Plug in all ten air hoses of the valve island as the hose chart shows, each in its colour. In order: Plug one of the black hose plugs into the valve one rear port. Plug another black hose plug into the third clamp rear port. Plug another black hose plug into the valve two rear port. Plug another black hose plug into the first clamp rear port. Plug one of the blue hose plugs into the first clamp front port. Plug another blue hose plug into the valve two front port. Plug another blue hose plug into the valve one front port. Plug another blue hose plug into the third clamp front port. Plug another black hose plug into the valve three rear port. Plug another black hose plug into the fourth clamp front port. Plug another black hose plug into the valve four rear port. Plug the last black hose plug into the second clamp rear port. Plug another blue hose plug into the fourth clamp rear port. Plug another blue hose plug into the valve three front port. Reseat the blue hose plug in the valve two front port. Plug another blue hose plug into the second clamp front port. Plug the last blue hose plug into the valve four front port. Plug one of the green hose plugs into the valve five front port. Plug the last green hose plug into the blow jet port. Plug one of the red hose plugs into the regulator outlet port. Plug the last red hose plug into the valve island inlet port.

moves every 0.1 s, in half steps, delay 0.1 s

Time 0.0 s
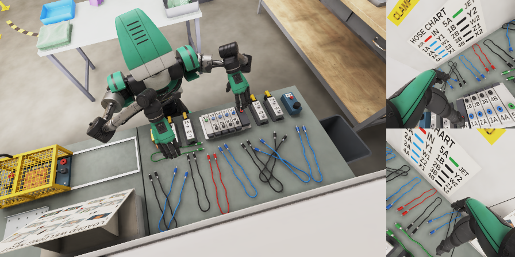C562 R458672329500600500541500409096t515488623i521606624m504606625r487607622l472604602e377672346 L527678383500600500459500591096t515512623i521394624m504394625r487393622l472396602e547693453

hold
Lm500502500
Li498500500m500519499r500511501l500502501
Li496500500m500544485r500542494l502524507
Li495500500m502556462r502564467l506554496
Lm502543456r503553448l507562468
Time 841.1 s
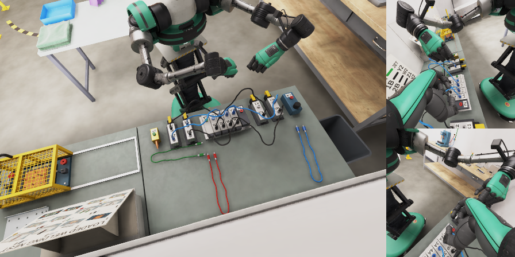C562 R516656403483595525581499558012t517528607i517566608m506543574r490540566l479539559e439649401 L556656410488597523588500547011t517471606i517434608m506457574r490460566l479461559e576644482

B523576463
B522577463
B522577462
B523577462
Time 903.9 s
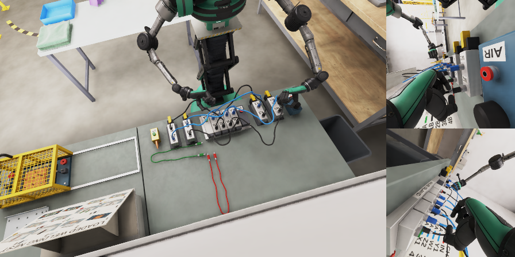C562 R499715396547517413588493546010t517529606i518565607m506543574r490540566l479539559e412674489 L600721395467562429593509464002t518465605i518440606m507457573r490460565l479461559e616657490

L502500499516484509500t500502502i500499502m500500502r500500501l500500501
L497500499516484509500t500501500i500501500m500499500
L492502498517486510500t499501501i499499501m500499501
L487504495517486510500
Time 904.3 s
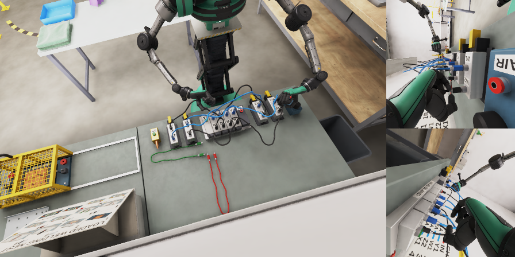C562 R500715396547517413588493547010t517529606i518565607m506543574r490540566l479539559e412674489 L600722395470568433595518476003t518466606i518440607m506456574r490460566l479461560e617657491

L484506494514488510500t500500501i500499501
L489504495508492504500
hold
hold
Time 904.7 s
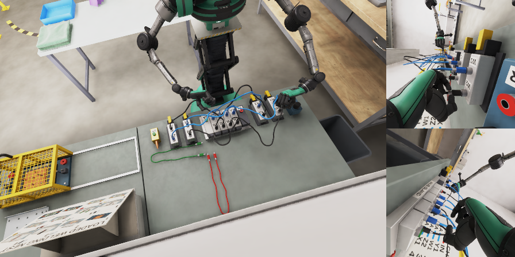C562 R499715396547517413588493547010t517529606i518565607m506543574r490540566l479539559e412674489 L597722394471571436596523483004t517467607i518439608m506456574r490460566l479461560e616658490

L500500500500500500500
hold
hold
hold
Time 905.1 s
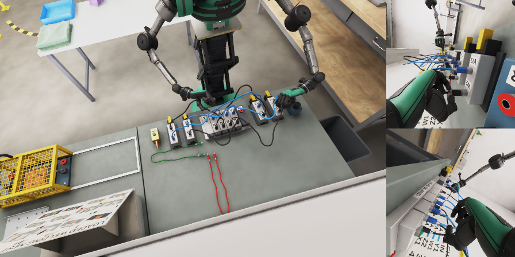C562 R499715396547517413588493547010t517529606i518565607m506543574r490540566l479539559e412674489 L597722394471571436596523483004t517467607i518439608m506456574r490460566l479461560e616658490

hold
L499498498
L495498496r500501500
L493500493499500503500
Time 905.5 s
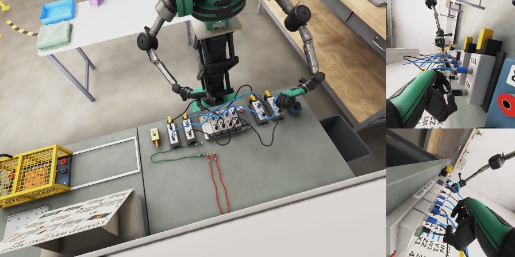C562 R500715396547517413588493547010t517529606i518565607m506543574r490540566l479539559e412674489 L597722394471571436596523483004t517467607i518439608m506456574r490460566l479461560e616658490

L492500491
L493500493
hold
Lt500500499r500499500
